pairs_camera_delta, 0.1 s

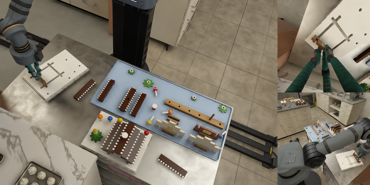R -487 -80 1108, -8 52 85, 67 -61 43, 14. Base. Camera 1008, 8 -52 -85

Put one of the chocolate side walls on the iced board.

position x=+1 y=-1 z=+0 rotation rx=+0.6 ry=+0.4 rz=-0.2 grip=+16 | base forward=+0 left=+0 turn_left=+0.0
